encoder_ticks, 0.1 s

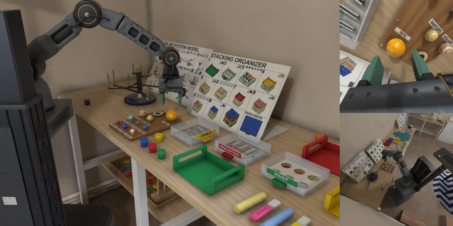R joints 81 47 79 0 54 102, 148 -539 863, 1 0 -100, 6 100 0, 59. Torso joints 469. Base. Camera -1048 -607 1285, 93 6 -37, 5 -100 -2
2968,2583,2948,2054,2662,3213,59,469,0,0,2048

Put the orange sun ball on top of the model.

2969,2606,2951,2052,2635,3213,59,469,0,0,2048
